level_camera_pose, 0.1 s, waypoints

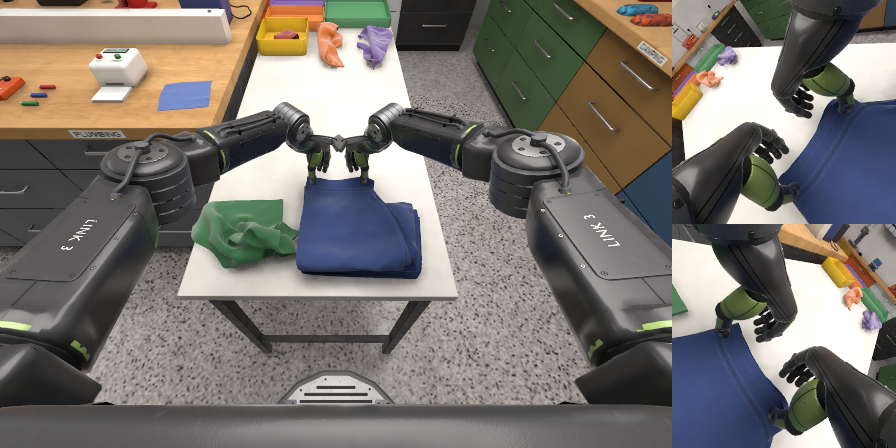R 60 565 561, 5 99 -12, -41 13 90, 44, tips 15 17 124, 21 77 125, 4 76 125, -13 77 121, -28 79 109. L -49 565 561, -5 99 -13, -39 -14 -91, 44, tips 15 -18 124, 21 -76 125, 4 -76 125, -12 -75 122, -28 -78 110. Base. Head 0 55. Camera 632, 0 82 57, 100 0 0
R515641390505599488459513590044t500500500i500500500m500500500r500500500l500500500 L488641390495599487461486409044t500500500i500500500m500500500r500500500l500500500 B500500500 E500500

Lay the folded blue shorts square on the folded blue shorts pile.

R515640391504600492459509591056t500494500i500506500m500506500r500506500l500506500 L488640392496600491460490409055t500506500i500494500m500494500r500492500l500493500 E500498
